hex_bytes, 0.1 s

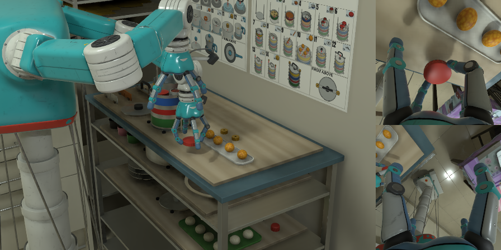R -34 461 1247, 0 100 0, -78 0 -63, 126, tips 0 -83 117, 83 0 117, 0 83 117, -83 0 117. L -4 691 1506, 3 99 -11, 97 0 24, 48, tips 0 31 123, 83 0 118, 0 -31 123, -84 0 117. Base. Camera 750, -1 39 92, 100 2 0

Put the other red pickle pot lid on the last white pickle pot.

800800800800800800000800800800800800800800800800800800800800800800800800800BBA800800800800800800800800800800800800800800800
